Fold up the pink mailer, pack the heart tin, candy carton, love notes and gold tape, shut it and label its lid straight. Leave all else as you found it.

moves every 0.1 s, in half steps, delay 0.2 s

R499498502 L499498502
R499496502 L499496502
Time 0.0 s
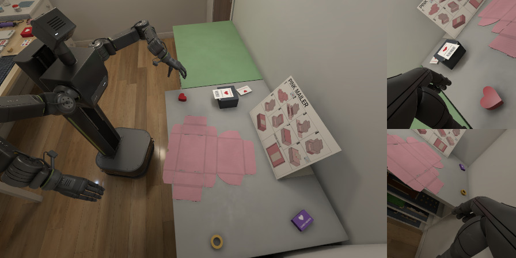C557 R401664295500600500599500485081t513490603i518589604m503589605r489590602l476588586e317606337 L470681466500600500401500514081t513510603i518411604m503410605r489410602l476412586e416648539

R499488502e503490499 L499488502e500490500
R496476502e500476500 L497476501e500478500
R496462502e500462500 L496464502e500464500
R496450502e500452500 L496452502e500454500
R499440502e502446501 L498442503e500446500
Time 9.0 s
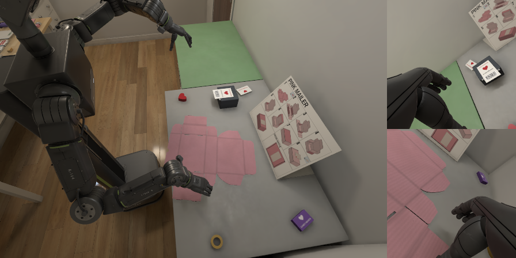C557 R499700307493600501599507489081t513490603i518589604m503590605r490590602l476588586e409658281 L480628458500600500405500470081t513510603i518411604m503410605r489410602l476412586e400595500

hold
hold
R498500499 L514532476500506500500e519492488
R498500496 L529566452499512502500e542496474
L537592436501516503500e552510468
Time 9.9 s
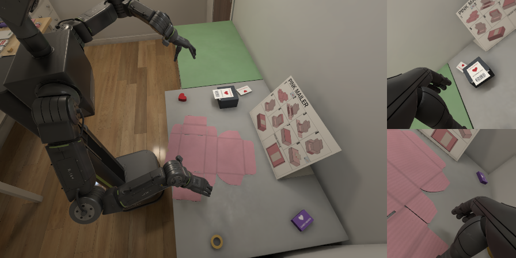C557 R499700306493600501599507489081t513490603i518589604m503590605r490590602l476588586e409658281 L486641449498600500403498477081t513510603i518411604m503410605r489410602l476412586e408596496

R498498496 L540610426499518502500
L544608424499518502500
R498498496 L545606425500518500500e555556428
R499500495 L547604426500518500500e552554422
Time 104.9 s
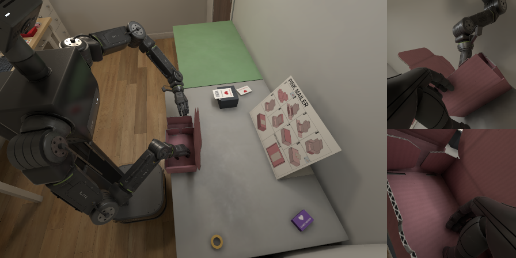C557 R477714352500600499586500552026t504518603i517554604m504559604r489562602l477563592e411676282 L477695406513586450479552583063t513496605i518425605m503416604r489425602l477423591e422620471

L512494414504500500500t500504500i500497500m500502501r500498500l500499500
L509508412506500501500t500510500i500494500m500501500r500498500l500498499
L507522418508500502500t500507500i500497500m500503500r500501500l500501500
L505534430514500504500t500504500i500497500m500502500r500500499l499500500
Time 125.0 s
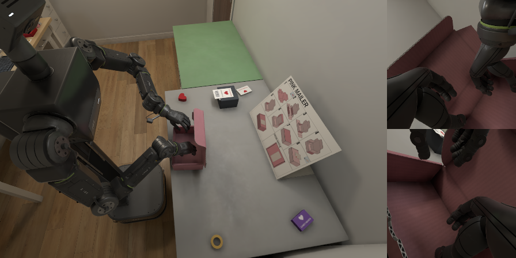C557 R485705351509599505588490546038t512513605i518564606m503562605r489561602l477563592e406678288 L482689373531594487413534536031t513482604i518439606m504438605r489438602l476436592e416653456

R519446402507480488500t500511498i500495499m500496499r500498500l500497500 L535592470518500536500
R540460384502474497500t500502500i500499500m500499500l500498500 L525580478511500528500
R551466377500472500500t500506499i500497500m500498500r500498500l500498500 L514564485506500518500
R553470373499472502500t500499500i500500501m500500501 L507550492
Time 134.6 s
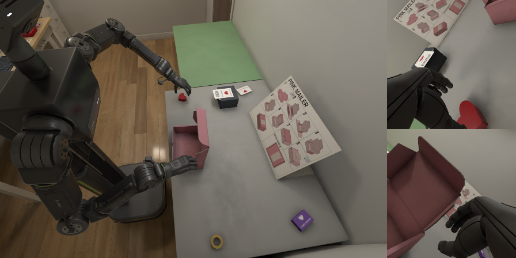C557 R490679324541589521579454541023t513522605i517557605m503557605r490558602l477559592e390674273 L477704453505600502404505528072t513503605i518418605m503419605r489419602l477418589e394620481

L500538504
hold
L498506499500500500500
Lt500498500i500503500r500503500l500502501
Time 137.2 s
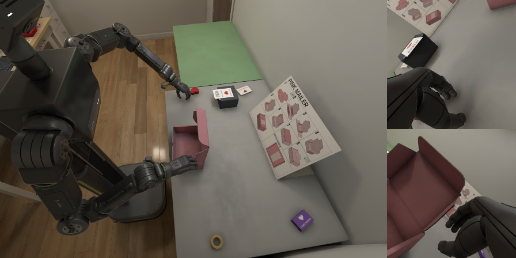C557 R490679324541589521579454541023t513522605i517557605m503557605r490558602l477559592e390674273 L478714454500600500404500527031t513481605i518439605m503435605r489438602l477436592e400624479

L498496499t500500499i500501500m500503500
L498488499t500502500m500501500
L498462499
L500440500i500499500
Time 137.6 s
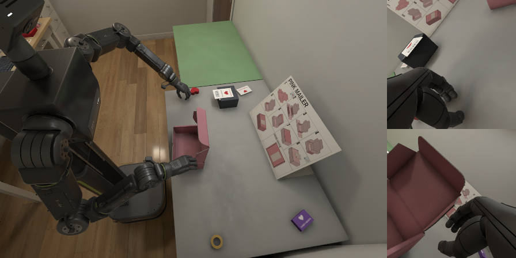C557 R490679324541589521579454541023t513522605i517557605m503557605r490558602l477559592e390674273 L478714454500600500404500527022t513476604i518443605m503440605r489440602l477438592e400624479

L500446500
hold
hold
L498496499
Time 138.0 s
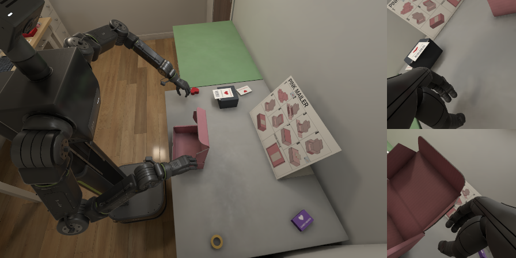C557 R490679324541589521579454541023t513522605i517557605m503557605r490558602l477559592e390674273 L478707455500600500404500527027t512481604i518441605m503441605r489440602l477438592e397621481

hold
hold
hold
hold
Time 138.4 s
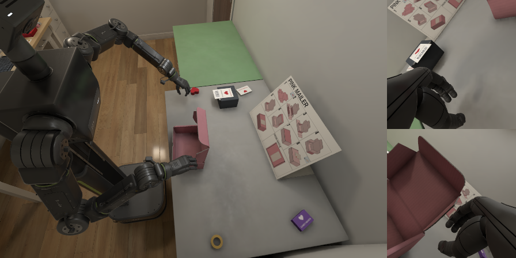C557 R490679324541589521579454541023t513522605i517557605m503557605r490558602l477559592e390674273 L478705455500600500404500527027t512481604i518441605m503441605r489440602l477438592e397620481

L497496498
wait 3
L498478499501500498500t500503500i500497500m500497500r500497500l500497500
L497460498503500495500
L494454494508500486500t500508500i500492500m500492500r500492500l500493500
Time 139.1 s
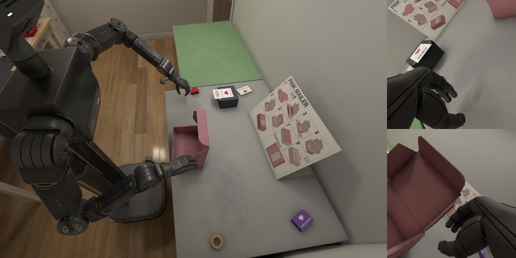C557 R490679324541589521579454541023t513522605i517557605m503557605r490558602l477559592e390674273 L478705455500600500404500527027t512481604i518441605m503441605r489440602l477438592e397620481

L492460490512500479500t500512500i500488500m500488500r500489500l500488500
L494474491510500480500t500516500i500484500m500484500r500486500l500486498
Lt500515500i500486500m500486500r500486500l500489497
Li500491500r500490500l500494498
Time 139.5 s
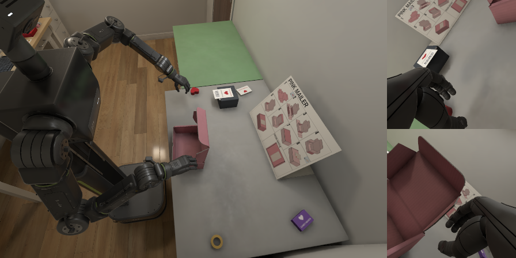C557 R490679324541589521579454541023t513522605i517557605m503557605r490558602l477559592e390674273 L477699454506600504404505527043t512488604i518433605m503432605r489433602l477430592e393617482

L499498497l500497499
hold
hold
L518500516502514504500t500501500i500499500m500498500r500498500l500498499
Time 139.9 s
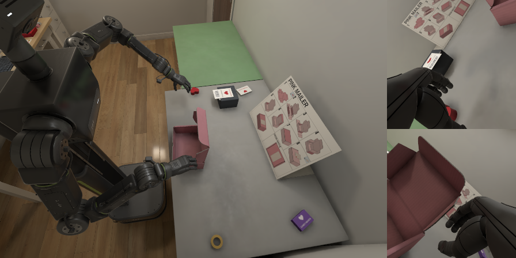C557 R490679324541589521579454541023t513522605i517557605m503557605r490558602l477559592e390674273 L477697454512599506404510527072t512503604i518419605m503419605r489418602l477419590e391617482

L539502535502526504500
L560500552505534503500t500502500i500498500m500497500r500497500l500497499
L570498559505536503500i500498500
L571498557503536502500t500502500i500498500m500498500r500498500l500498499
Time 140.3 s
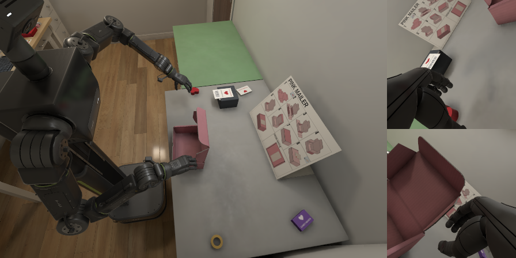C557 R490679324541589521579454541023t513522605i517557605m503557605r490558602l477559592e390674273 L480698456510599506406508533074t512504604i518417605m503417605r489417602l477418589e394617482

L567506552500538504500
L556522543496534507500
L536546529493524512500
L517566515492512514500
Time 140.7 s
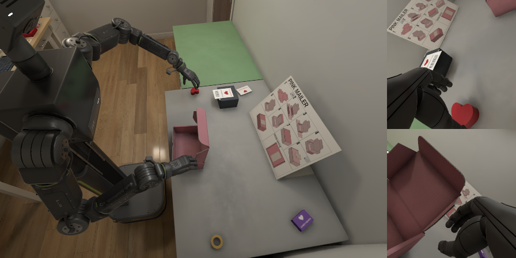C557 R490679324541589521579454541023t513522605i517557605m503557605r490558602l477559592e390674273 L491699466508599506415504552079t512506604i518415605m503415605r489414603l477415587e404620479

L504570505494504510500
L497560501
L496538500501500503500
hold
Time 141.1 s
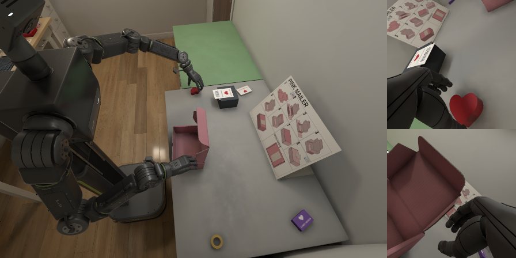C557 R490679324541589521579454541023t513522605i517557605m503557605r490558602l477559592e390674273 L496708470501600500421501561079t512507604i518415605m503415605r489414603l477415587e415629472

hold
Lt500496500i500504500m500504500r500503500l500503501
Lt500495500i500505500m500505500r500504500l500504502
L498500499i500504500m500505500l500502501
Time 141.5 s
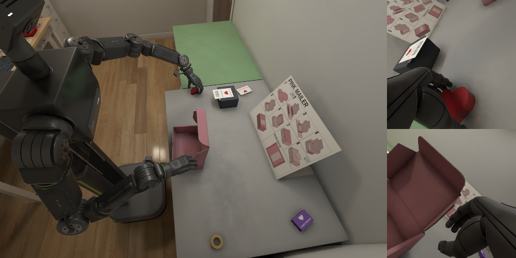C557 R490679324541589521579454541023t513522605i517557605m503557605r490558602l477559592e390674273 L496713470500600500421500561079t512506604i518415605m503415605r489414603l477415588e417633470

Lt500499500i500499500m500501500r500505500l500501501
Lt500491501i500504501m500503500l500502501
L498498496t500498500i500503500m500502500r500502500l500501501
Lt500492500i500504500m500502500r500501500l500502501
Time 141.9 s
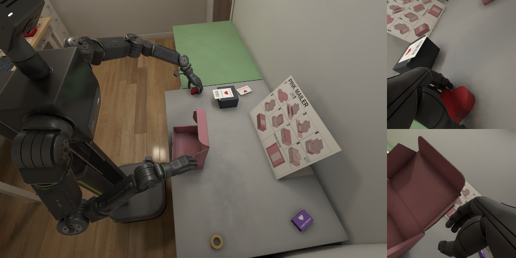C557 R490679324541589521579454541023t513522605i517557605m503557605r490558602l477559592e390674273 L496714470500600501421500561070t512502605i518419606m503420605r489420602l477418589e417633470

Lt500503499i500497499r500500499
Li500499500
L498498499t500499500i500502500m500504500r500503500l500504501
Lt500495500i500504500m500505500r500506500
L498500499m500505500l500504501
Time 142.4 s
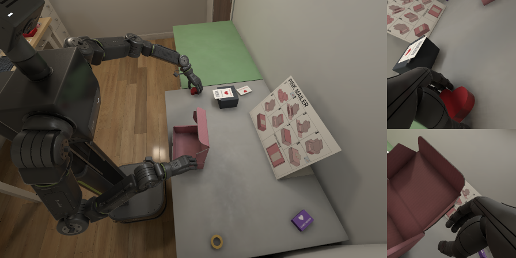C557 R490679324541589521579454541023t513522605i517557605m503557605r490558602l477559592e390674273 L496714470500600501421500561064t512498604i518421606m503422605r489421602l477421590e417633470

Lt500496500i500503500m500505500r500505500l500503501
Li500504500
Lm500502500l500501500
Lt500496500i500501500
